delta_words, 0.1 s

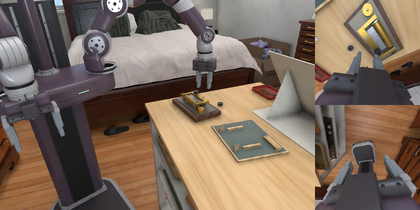R -333 320 486, 0 100 0, -82 0 -58, 94. L 185 397 957, -1 100 0, -90 0 45, 37. Base. Camera 505, -3 45 89, 100 7 0

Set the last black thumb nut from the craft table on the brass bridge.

R right 0 L right 12 down 3 near 1 ccw 17 B500500500
